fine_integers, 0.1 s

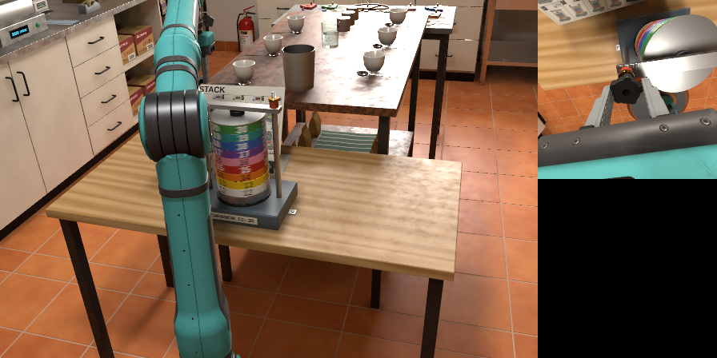R 476 435 392, 0 0 -100, 47 -88 0, 41. Base. Camera -422 -681 876, 62 61 -49, 67 -74 -6
47636,43509,39190,30434,7613,8,4124,0,0,0

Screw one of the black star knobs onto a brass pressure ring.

47658,43570,37950,30439,7622,37,3153,-1,-7,-1
